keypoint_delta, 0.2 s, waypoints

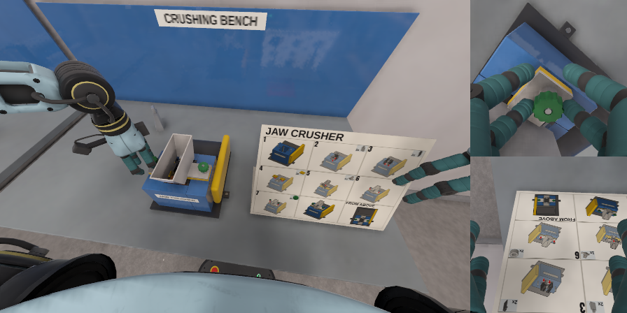R 387 270 124, 0 100 0, -100 0 9, 112, tips 19 -66 131, 19 66 131, -19 66 131, -19 -66 131. L -250 359 252, 0 100 0, -54 -1 84, 22, tips 19 19 131, 19 -19 131, -19 -20 132, -19 20 131. Camera 541, 0 79 61, 100 0 0

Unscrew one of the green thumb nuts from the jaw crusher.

R500500500500500500500500500t500500500i500500500m500500500r500500500 L498500504502500519498500481t500509500i500491500m500496498r500506499
